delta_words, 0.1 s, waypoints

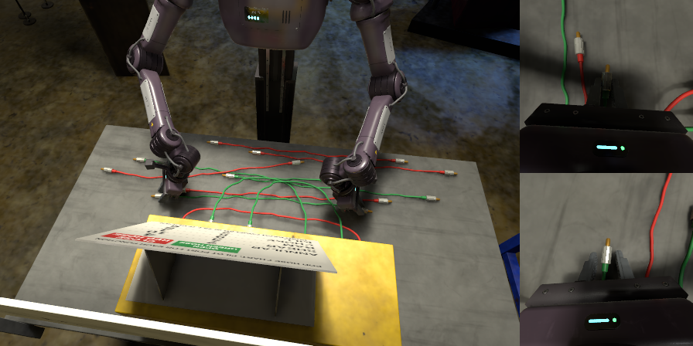R -343 939 526, -56 83 -11, -19 0 98, 31. L 308 928 464, 55 82 -14, -25 0 -97, 16. Base. Camera 956, -1 84 54, 100 1 0

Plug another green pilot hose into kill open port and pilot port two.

R down 4 tipaway 0 close 31 L near 1 tipaway 0 close 16 B500500500
